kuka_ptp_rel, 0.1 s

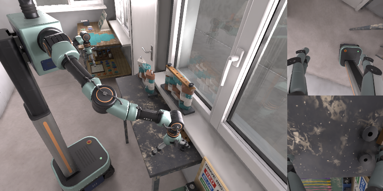R joints 3 62 46 67 -73 -17, 323 -733 1, 0 0 -100, 92 -38 0, 126, tips 0 -102 126, 12 103 129, -12 101 129. L joints 5 22 112 25 -115 99, 424 325 69, 0 0 -100, 0 -100 0, 126, tips 0 75 145, 12 -74 147, -12 -74 147. Torso joints 837. Base. Camera -112 -1030 782, 51 59 -62, 76 -65 0

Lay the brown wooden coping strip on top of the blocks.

R: PTP_REL {A1 -0.41, A2 0.05, A3 0.79, A4 0.09, A5 -0.01, A6 0.67}
